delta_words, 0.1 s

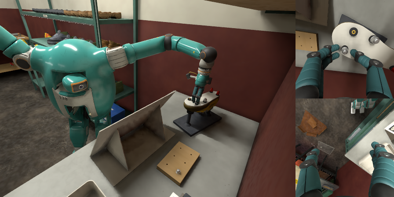R -672 133 438, 0 100 0, 100 0 7, 126, tips 0 -75 146, 12 74 147, -12 74 147. L 280 396 677, 0 100 1, 56 -1 83, 27, tips 0 23 145, 12 -21 147, -12 -21 147. Base. Camera 600, 2 51 86, 100 -4 0

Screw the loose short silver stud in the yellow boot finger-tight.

R right 0 L down 3 near 1 ccw 16 open 1t500500500i500500500m500500500 B500500500
